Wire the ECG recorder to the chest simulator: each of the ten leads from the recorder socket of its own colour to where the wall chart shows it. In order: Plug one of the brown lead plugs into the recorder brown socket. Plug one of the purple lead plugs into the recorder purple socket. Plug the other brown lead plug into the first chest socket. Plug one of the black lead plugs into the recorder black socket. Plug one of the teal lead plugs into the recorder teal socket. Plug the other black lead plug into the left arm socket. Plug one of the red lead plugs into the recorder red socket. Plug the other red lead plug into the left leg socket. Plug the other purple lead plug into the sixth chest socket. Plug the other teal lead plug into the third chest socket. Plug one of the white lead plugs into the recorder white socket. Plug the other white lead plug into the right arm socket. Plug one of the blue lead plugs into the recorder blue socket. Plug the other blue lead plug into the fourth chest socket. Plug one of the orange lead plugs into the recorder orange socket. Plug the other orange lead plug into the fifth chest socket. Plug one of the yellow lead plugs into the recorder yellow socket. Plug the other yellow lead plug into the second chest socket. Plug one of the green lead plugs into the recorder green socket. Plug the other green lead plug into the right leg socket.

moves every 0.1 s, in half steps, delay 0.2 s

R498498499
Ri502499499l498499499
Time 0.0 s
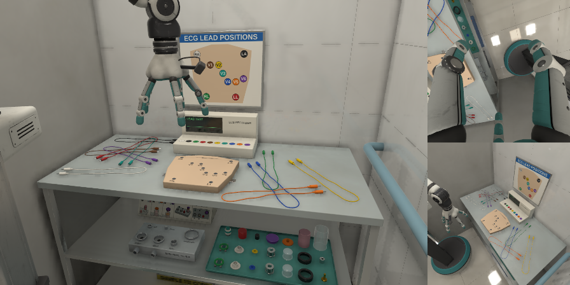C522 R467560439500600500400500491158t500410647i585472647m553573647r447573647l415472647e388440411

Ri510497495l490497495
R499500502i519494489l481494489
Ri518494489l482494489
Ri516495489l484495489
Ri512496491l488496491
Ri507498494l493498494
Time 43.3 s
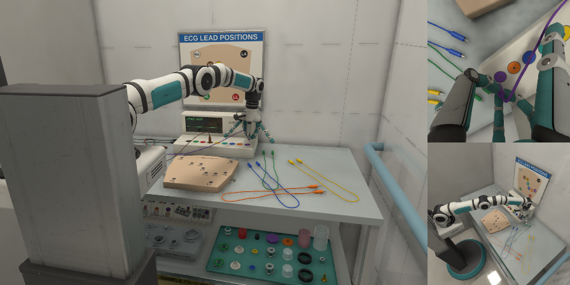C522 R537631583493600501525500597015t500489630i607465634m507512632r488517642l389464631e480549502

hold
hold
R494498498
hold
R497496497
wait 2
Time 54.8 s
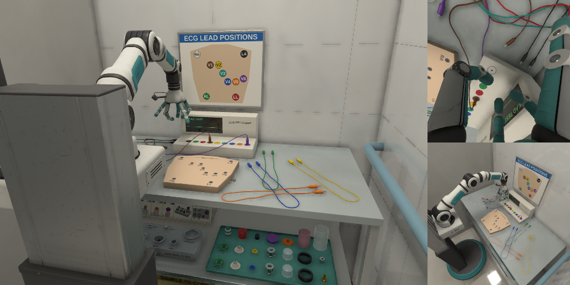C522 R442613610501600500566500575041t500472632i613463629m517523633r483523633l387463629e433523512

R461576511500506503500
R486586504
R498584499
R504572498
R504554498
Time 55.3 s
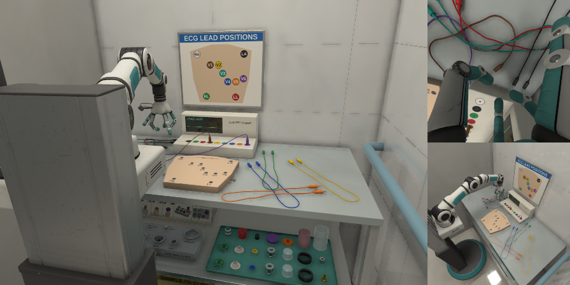C522 R429632614500600499571500570041t500472632i613463629m517523633r483523633l387463629e428538517

R503528497501500498500
hold
R500496497
hold
hold
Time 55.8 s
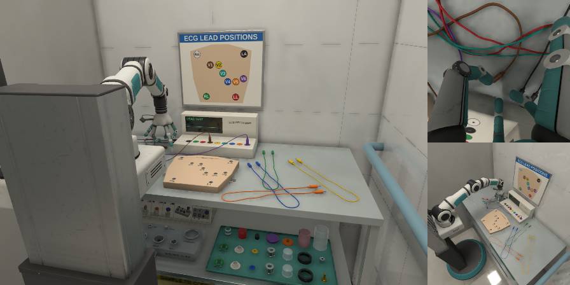C522 R430642614500600500571500570041t500472632i613463629m517523633r483523633l387463629e428542519

R501498498
R504498498
hold
hold
hold
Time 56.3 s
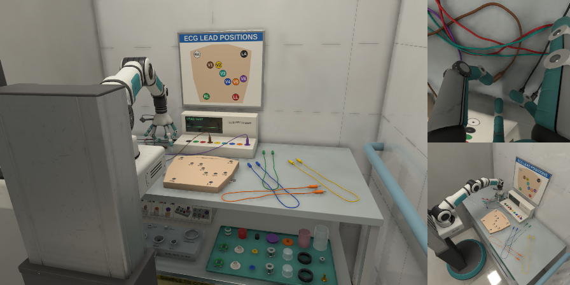C522 R430642614500600500571500570041t500472632i613463629m517523633r483523633l387463629e428542519

R502520494500504500500t500502500m499498500r501498500
R499542492500508500500t500501500m500499500r501499500
R498548493500508500500t500505498i498501502m497496498r503496498l502501502
R498536496502504501500t500501500i501500500m499499500r501499500l500501500
R499524492m499499499r501499499l501500500
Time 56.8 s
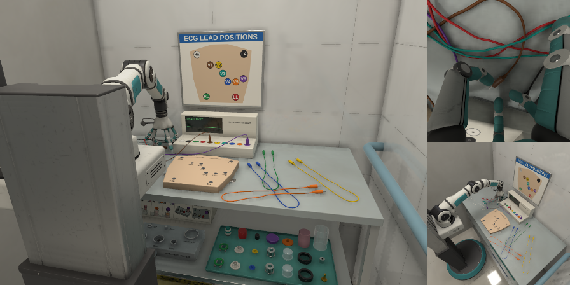C522 R430649614501600500574500567037t500474632i612463629m516521632r484522633l387463629e428546519

R500516487t500505498i497501503m497496498r503495498l503501502
R499508492t500510495i494502505m494492495r506492495l506502505
R500508494t500510494i492502507m494492495r506492495l506502505
Rt500497503i502499498m501502502r498502502l497499498
R502504494i503499497r496505504
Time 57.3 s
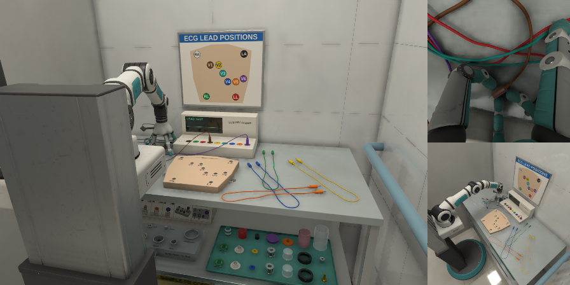C522 R429653613500600501574500567019t500483628i611464631m511514628r490514629l392465633e428547519

R501504496498500499500l495498496
Ri502499498
Rt500497501i502499497
R501502496t500501501i501499499m500500501r500500501
Rt500504501m498497501r502497501
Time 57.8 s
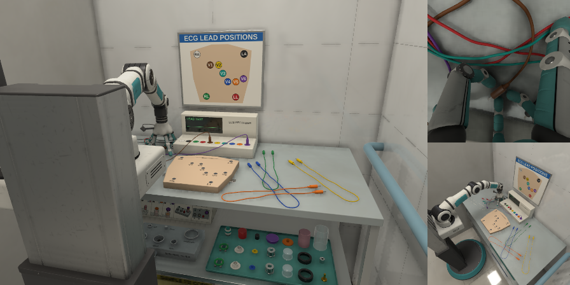C522 R429654612500600500574500567029t500478632i613463629m513518632r487518631l387463629e428547520

hold
Rt500504501m498496501r503497501
Rt500504501m498496501r503497501
Rt500504501m497496501r503497501
Rt500504500m497496500r503496500
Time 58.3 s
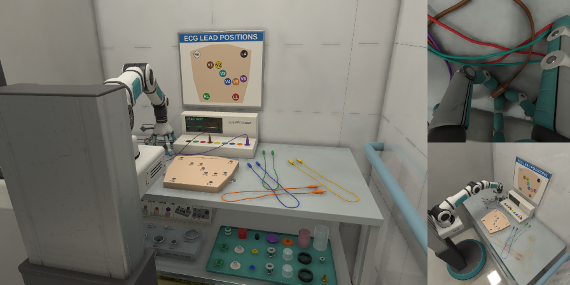C522 R429653612500600500574500567020t500483632i613463629m511515632r489515632l387463629e428547520

Rt500505500m497496500r503496500
Rt500499500m497496500r499500500
Rt500503498i499501501m498498498r501498498l501500501
Rt500507495i497501503m496494495r504494495l503501503
Rt500512492i494502506m494492493r507491493l506502506
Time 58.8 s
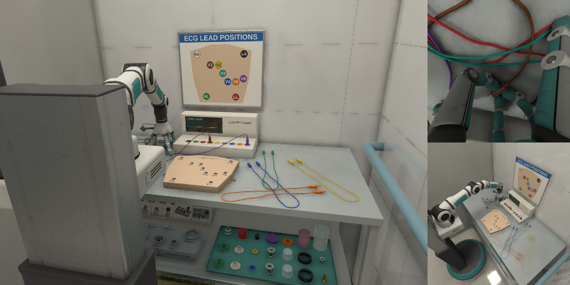C522 R429653613500600500574500567012t500485632i613463629m508511633r491512632l387463629e428547520

Rt500512492m494491493r507490493l508503507
Ri493502506l507502506
Rt500511492l506502505
Rl506502505
R501492496m494491492l508502506
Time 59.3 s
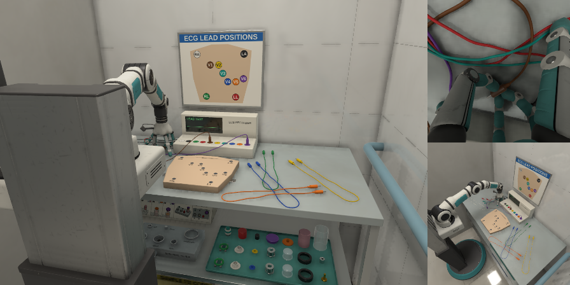C522 R429653612500600500574500567009t500488632i611464631m507510632r493511632l391465633e428548520

R503476497
R503446497i494502505l507502505
R504418498i494502505l505502503
R504394501503496500500i494502505l505502503
R503386505508488499500i494502504l505502503
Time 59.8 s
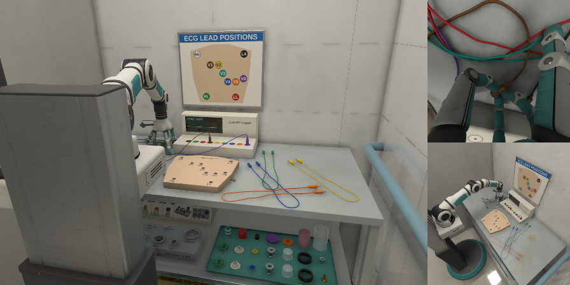C522 R429643613500600500574500567009t500488632i605466636m507510632r493511632l400467640e428540518

R507390519518472500500i497501502l505502503
R514406536531456500500
R520428544539448504500i497501502l504501502
R521446547539446510500
R525458548536448513500
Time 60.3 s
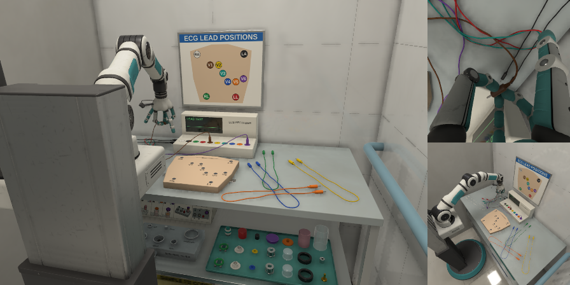C522 R432618620496598521552484584009t500488632i599468640m507510632r493511632l407470643e430521511

R529464549534454516500l502501501
R536476538525468514500
R540490527515482507500
R528496513
R511498502l502500500
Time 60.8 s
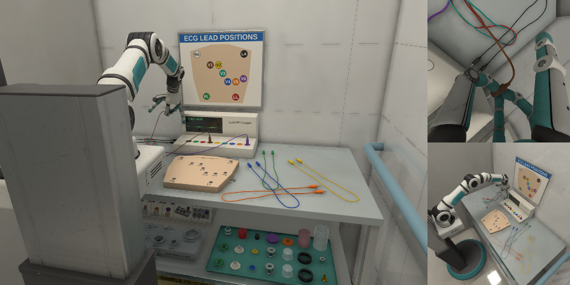C522 R439610632475589539523466591009t500488632i596469642m507510632r493511632l409471645e440523511

hold
hold
hold
hold
hold
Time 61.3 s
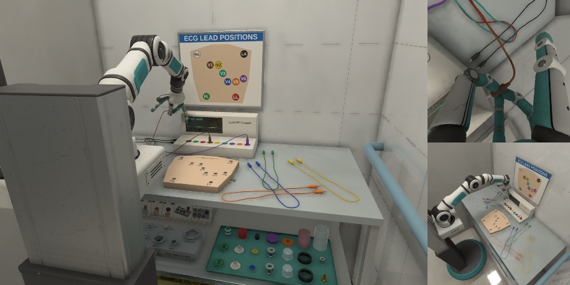C522 R440610633475588540523466591009t500488632i596469642m507510632r493511632l411471645e440524512

Ri502499498r503494496l498500499
Ri504499497r497504499l489497494
hold
Ri504499497r494507505l490497494
Ri504499496r497501503l490497493
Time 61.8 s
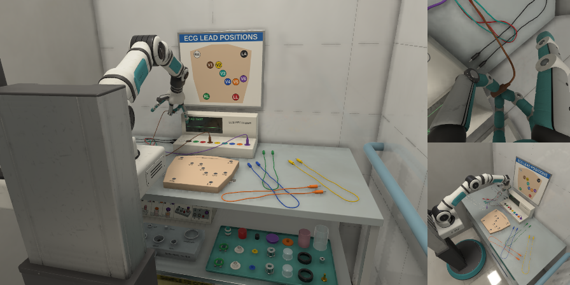C522 R440610633475588540523466591011t500489631i599468640m506511632r491514631l404469641e440524512

Ri504498496m496489492r500496501l491497493
Ri506498495r502496501l491497493
Ri508497494r503496501l492497494
Ri508497493r504497501
hold
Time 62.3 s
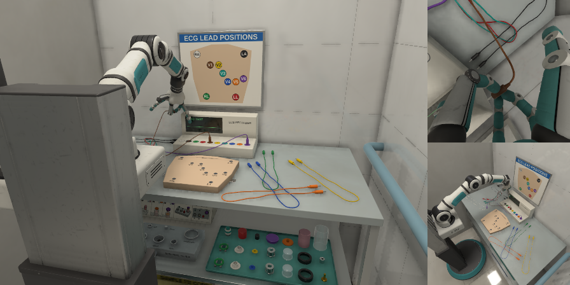C522 R440610633475588540523466591012t500490631i606466634m506512632r490515636l391465632e440524512

hold
hold
R511502494
R520506489
R523506486
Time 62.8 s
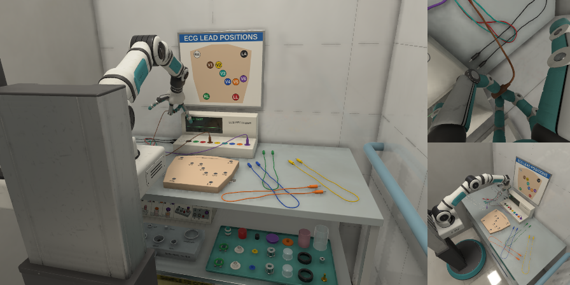C522 R441611633475588540523466591011t500490631i610464630m506512632r492514637l388463629e441524512

R520504486500502497500
R513498488497504492500
R508492491496504489500
R507490492496504489500
R508488494498504487500
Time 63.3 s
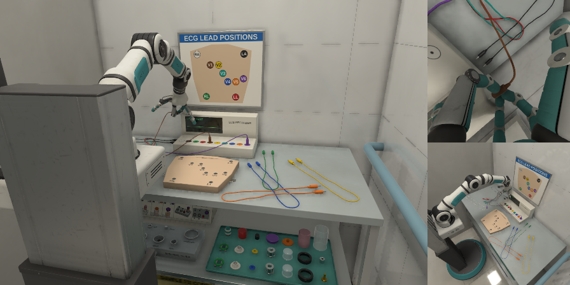C522 R445612630480590539523466591011t500490631i610464630m506512632r492515638l388463629e441522511

R511488494496506486500
R512488492496506486500
R512490492498506487500
R511492494498504487500
R510492495496504486500
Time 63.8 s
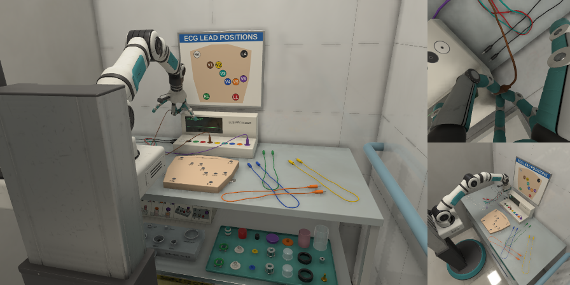C522 R447610629492593537523466591011t500490631i610464630m506512632r493515638l388463629e438520510

R511492494496506486500
R512492492496506489500
R512492492496504489500
R516494493498504490500r495504504l499500499
R518496494499504492500
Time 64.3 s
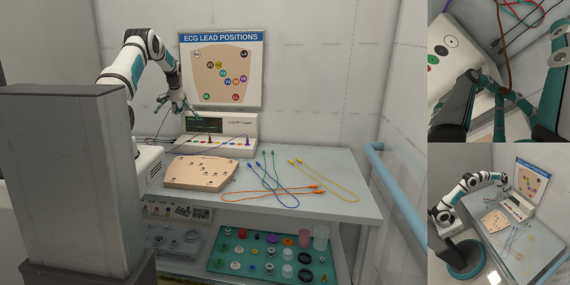C522 R450608628504594534523466591010t500490631i610464630m508512633r493513636l388463629e436519510

R515494495r496504504
R508490491m493488490r498503503
R499484467l501500500
R496480441497500500500
R507482409492500503500
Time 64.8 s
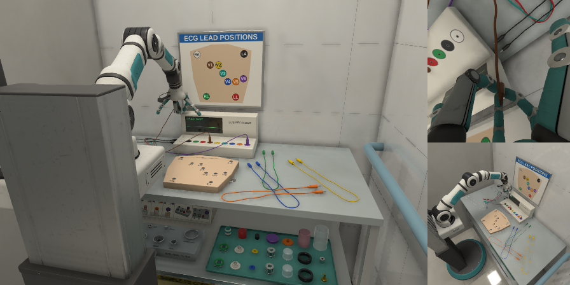C522 R452607626508594533523466591015t500490631i610464630m508513634r488518642l387463629e436515508

R521492386489500506500
R533500376485500508500
R537502374484500510500
R537504374482500508500
R539506372482498508500
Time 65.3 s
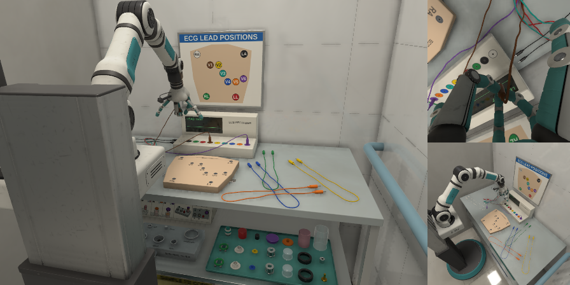C522 R458605597503597524525476594015t500490631i610464630m507513633r488518642l389464630e439497492

R539508372481498510500
R539508372482500511500
R537510374484500510500
R535520380482498508500
R531544403486498507500
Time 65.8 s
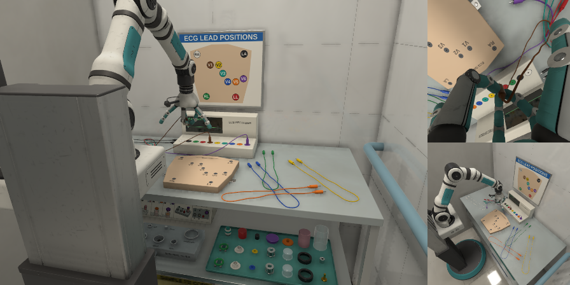C522 R468608563495599510525491596015t500490631i610464630m507513633r488518642l389464630e443487478

R523570430490500505500
R513586461493500502500
R506588484
R501578493
R501560496500500500500
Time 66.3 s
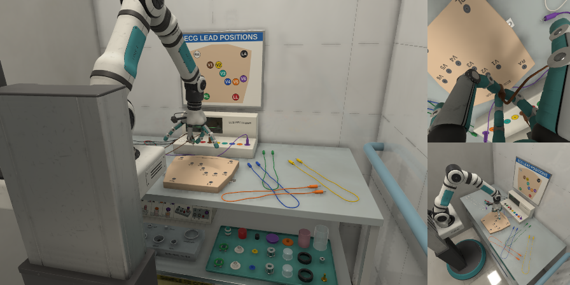C522 R473626547492600502524500597015t500491631i610464630m507513633r488518642l389464630e449490481

R500532497
hold
R500498497
hold
hold
